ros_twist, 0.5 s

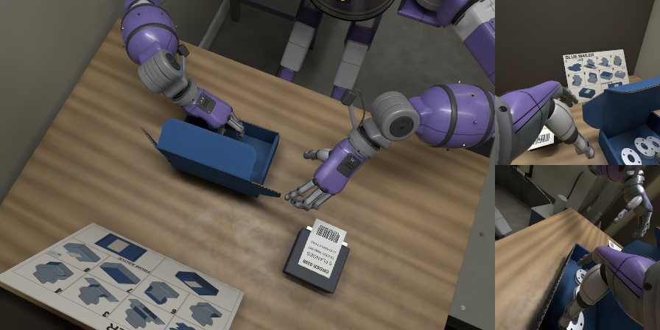R 459 -165 895, 0 2 -100, 3 100 2, 96, tips 15 -12 123, 24 105 125, 6 106 125, -10 40 66. L 546 68 1007, 10 -52 -85, -99 -1 -12, 89, tips 15 6 125, 21 -99 126, 4 -99 126, -13 -100 122. Base. Camera 784 54 1792, -27 -12 -96, -38 92 -1

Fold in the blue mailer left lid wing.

right_twist: {linear: {x: -0.001, y: 0.003, z: -0.080}, angular: {x: 0.00, y: 0.00, z: 0.00}}
right_gripper: {position: 0.096}
right_thumb: {thumb_x: 0.000, thumb_y: 0.000, thumb_z: 0.000}
right_index: {index_x: 0.000, index_y: 0.000, index_z: 0.000}
right_middle: {middle_x: 0.000, middle_y: 0.000, middle_z: 0.000}
right_ring: {ring_x: 0.000, ring_y: 0.000, ring_z: 0.000}
left_twist: {linear: {x: 0.034, y: 0.022, z: -0.033}, angular: {x: -0.10, y: 0.51, z: -0.07}}
left_gripper: {position: 0.089}
left_thumb: {thumb_x: 0.000, thumb_y: 0.000, thumb_z: 0.000}
left_index: {index_x: 0.000, index_y: 0.000, index_z: 0.000}
left_middle: {middle_x: 0.000, middle_y: 0.000, middle_z: 0.000}
left_ring: {ring_x: 0.000, ring_y: 0.000, ring_z: 0.000}
cmd_vel: {linear: {x: 0.000, y: 0.000}, angular: {z: 0.000}}
